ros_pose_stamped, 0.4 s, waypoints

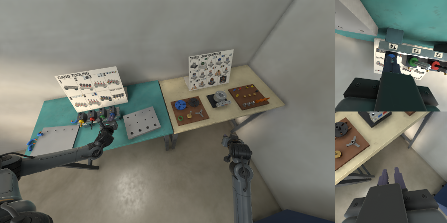R 530 -295 983, 60 -11 -79, -4 -99 11, 20. L 480 500 957, 80 43 -42, -48 88 -1, 5. Base. Head 15 60. Camera 224 17 1675, 49 13 -86, 26 -97 0
right_pose: {position: {x: 0.5296, y: -0.2948, z: 0.9833}, orientation: {x: 0.946, y: -0.001, z: 0.320, w: 0.058}}
right_gripper: {position: 0.0203}
left_pose: {position: {x: 0.4797, y: 0.5005, z: 0.9574}, orientation: {x: -0.210, y: 0.815, z: 0.131, w: 0.524}}
left_gripper: {position: 0.0047}
base: {forward: 0.0000, left: 0.0000, turn_left: 0.000}
head: {pan: 0.260, tilt: 1.039}

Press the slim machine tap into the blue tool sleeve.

right_pose: {position: {x: 0.5314, y: -0.2941, z: 0.9838}, orientation: {x: 0.945, y: -0.001, z: 0.320, w: 0.058}}
left_pose: {position: {x: 0.4874, y: 0.4991, z: 0.9623}, orientation: {x: -0.208, y: 0.811, z: 0.130, w: 0.531}}
left_gripper: {position: 0.0000}
